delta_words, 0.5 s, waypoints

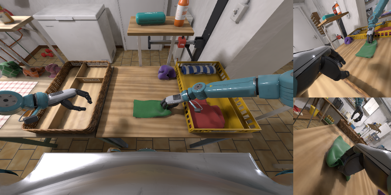R 129 565 285, -20 98 1, -98 -20 7, 4, tips 16 40 122, 21 58 124, 4 60 124. L -294 420 226, 40 92 -2, -50 20 -84, 25, tips 15 -27 124, 21 -67 126, 4 -67 126. Base. Head 0 57. Camera 582, 0 84 54, 100 0 0

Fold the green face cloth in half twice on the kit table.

R left 2 down 1 tipaway 0 close 4t501509497i499491497m500495499 L right 0 close 1t500499500i500500500m500501500 B500500500
